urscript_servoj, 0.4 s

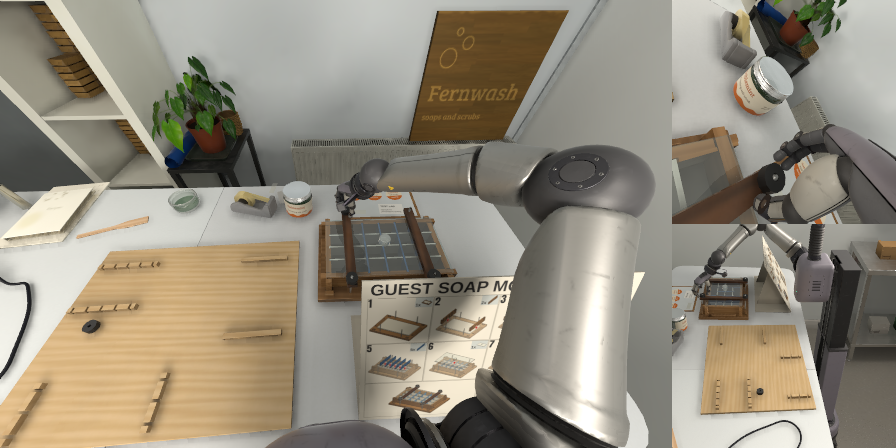R joints 130 28 35 95 105 26 -146, 584 -82 103, 0 -1 -100, 93 38 0, 37, tips 12 15 104, 20 64 105, 5 64 105, -8 34 56. Torso joints 842. Base. Head -6 49. Camera 129 -9 562, 66 -6 -75, -10 -100 0
servoj([2.2721, 0.4842, 0.6075, 1.6520, 1.8258, 0.4568, -2.5454])
rq_move(139)
set_thumb([0.012, 0.015, 0.104])
set_index([0.020, 0.064, 0.105])
set_middle([0.005, 0.064, 0.105])
set_ring([-0.008, 0.034, 0.056])
set_torso([0.842])
set_base([0.000, 0.000, 0.0000])
set_head([-0.0983, 0.8500])

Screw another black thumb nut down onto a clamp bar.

servoj([2.2713, 0.4837, 0.6059, 1.6524, 1.8248, 0.4554, -2.5404])
rq_move(168)
set_thumb([0.012, 0.020, 0.104])
set_index([0.020, 0.059, 0.105])
set_middle([0.005, 0.060, 0.105])
set_ring([-0.008, 0.034, 0.055])
set_base([0.000, 0.000, -0.0001])
